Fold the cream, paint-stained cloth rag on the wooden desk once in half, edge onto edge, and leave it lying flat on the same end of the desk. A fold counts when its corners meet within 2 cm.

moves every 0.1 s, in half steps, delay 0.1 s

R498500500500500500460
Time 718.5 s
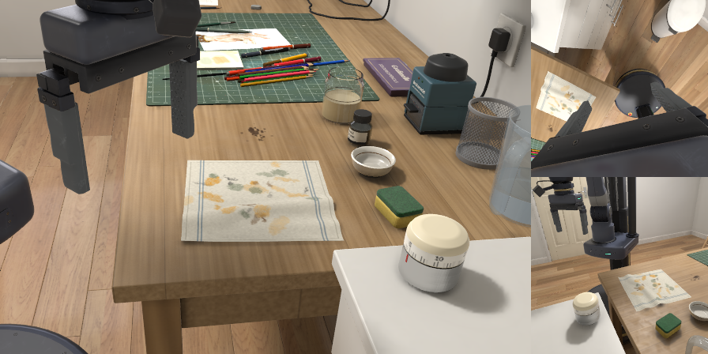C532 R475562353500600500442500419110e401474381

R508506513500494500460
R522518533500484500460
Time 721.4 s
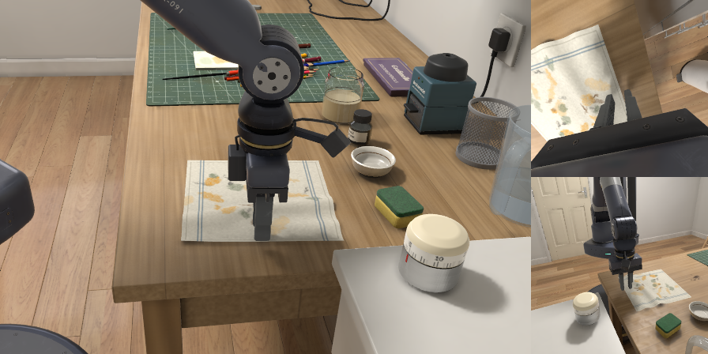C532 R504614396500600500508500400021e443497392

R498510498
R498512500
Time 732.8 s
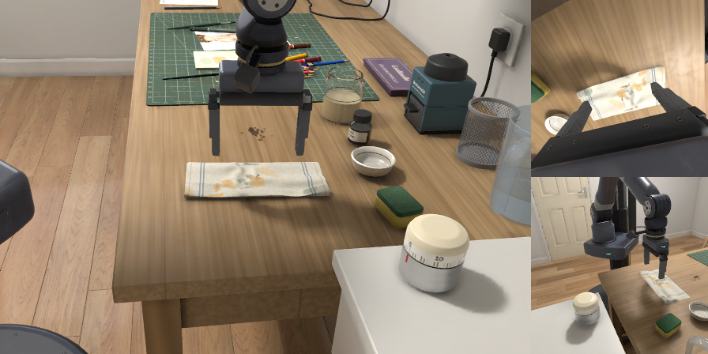C532 R501595424500600500400500492110e432489404

R498458500
R498478498
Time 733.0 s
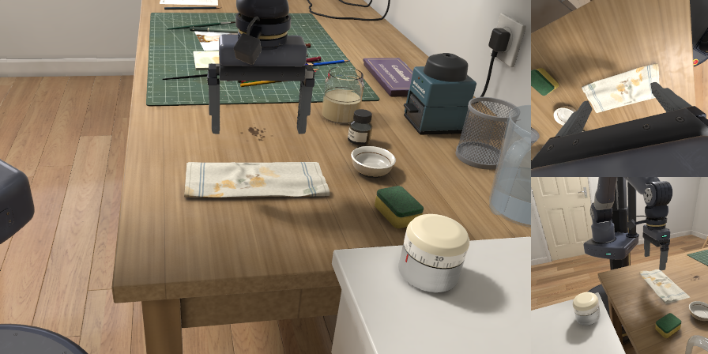C532 R501589424500600500400500491110e430488404

hold
hold
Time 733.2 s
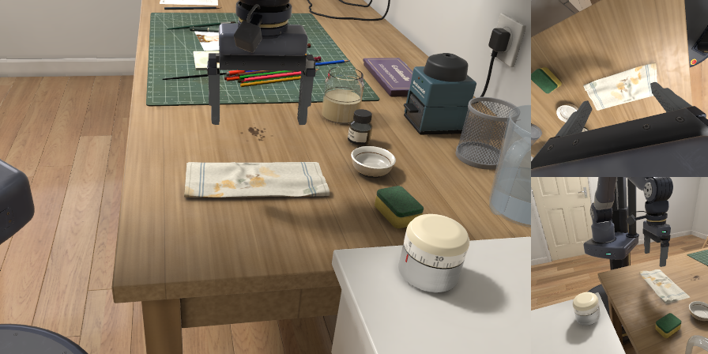C532 R501588424500600500400500491110e430487404

hold
hold
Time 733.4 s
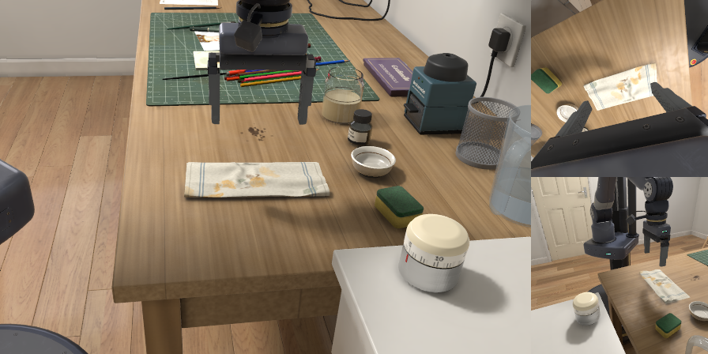C532 R501588424500600500400500492110e430487404

hold
hold
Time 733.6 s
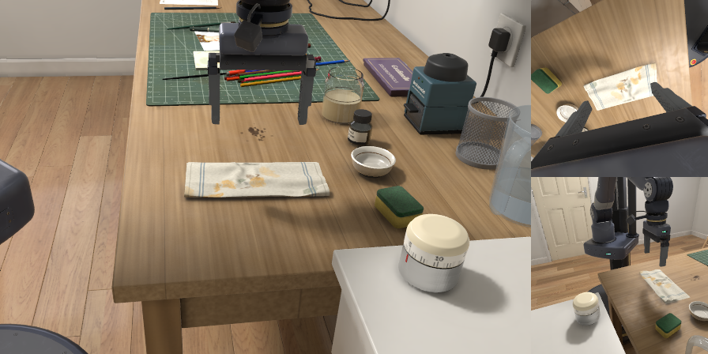C532 R501588424500600500400500492110e430487404

hold
hold
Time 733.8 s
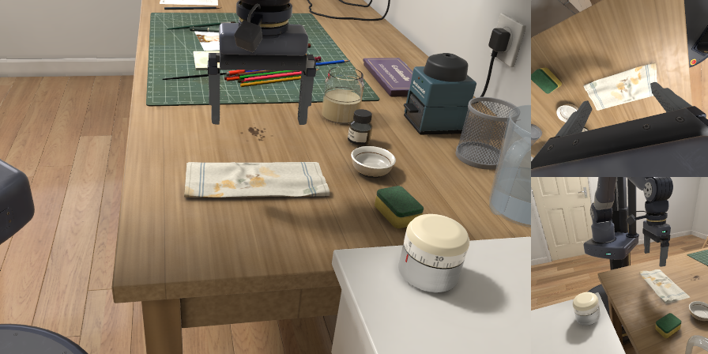C532 R501588424500600500400500492110e430488404

hold
hold
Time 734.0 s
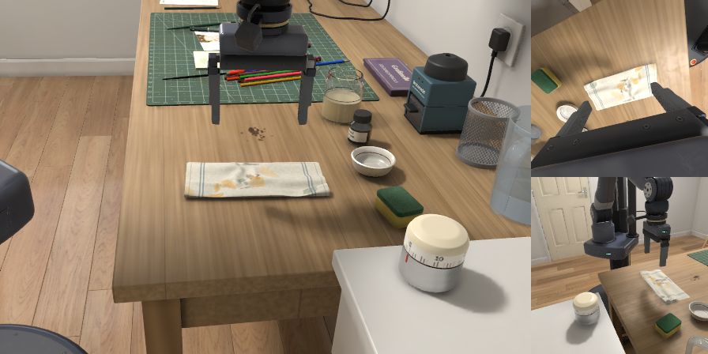C532 R501588424500600500400500492110e430488404

done
